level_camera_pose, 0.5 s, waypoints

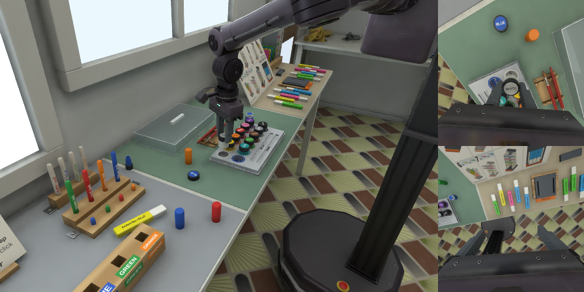R 396 171 1297, 0 100 0, 55 0 83, 110. L 33 442 785, 0 100 0, -55 0 84, 34. Base. Camera 529, 2 52 85, 100 -4 0
R599543574500600500555500583110 L508611446500600500445500584034 B500500500

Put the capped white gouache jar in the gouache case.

R599543574500600500556500583110 L508621447500600500445500584029 B500501500
